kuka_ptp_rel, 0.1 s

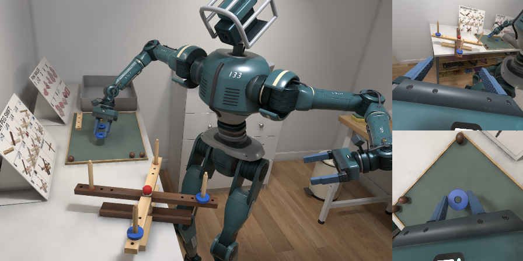R joints 87 110 -124 104 -74 30 -45, 292 -521 73, 45 18 -87, 38 -92 0, 46. L joints 89 136 -101 113 -24 77 -97, 209 426 302, 49 -79 -37, -85 -53 0, 110. Torso joints 463. Base. Camera 1080 637 796, -72 -54 -44, -64 76 10

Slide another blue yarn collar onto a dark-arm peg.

R: PTP_REL {A1 -1.08, A2 -0.75, A3 3.40, A4 2.73, A5 -3.98, A6 1.57, A7 6.43}
R: GRIP(36.0)
